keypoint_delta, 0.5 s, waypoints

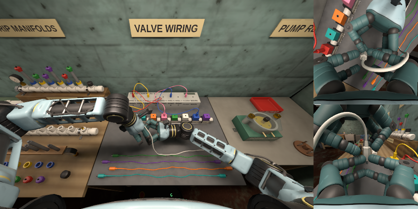R -75 466 233, -100 -6 -5, -6 2 100, 3, tips 19 -7 106, 19 12 109, -19 4 109, -19 -4 110. L -70 451 230, 21 96 17, 51 4 -86, 22, tips 18 19 109, 19 -19 109, -19 -20 109, -19 19 109. Base. Head 0 49. Camera 590, 0 75 66, 100 0 0

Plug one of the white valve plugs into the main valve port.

R500500500500500505500500496t500512491i500477466m500476469r500525468 L493501505509497484511499496t500500500i500499500m500500500r500501500 B500500500
